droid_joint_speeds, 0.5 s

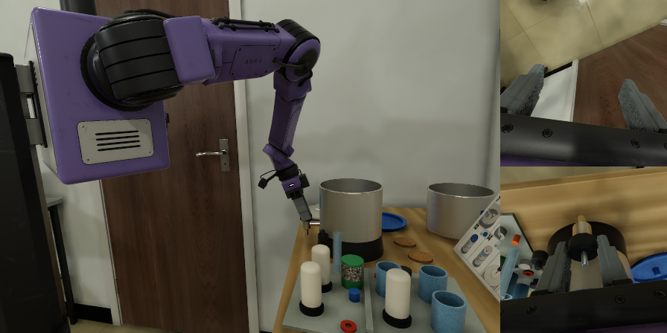R joints 102 5 39 80 76 64 -74, 558 -109 100, 23 -27 -93, 76 65 -1, 35. L joints 149 110 46 136 -35 -146 90, 325 386 312, 0 0 -100, 0 100 0, 94. Torso joints 844. Base. Camera -81 -647 398, 62 77 -17, 77 -64 -6

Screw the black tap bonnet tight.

[-0.25, -0.13, 0.09, -0.68, 0.31, 0.58, 0.61, 0.67, -0.01, 0.01, 0.01, 0.00, 0.01, -0.01, 0.00, 0.00, 0.000, 0.000, 0.000, 0.000]
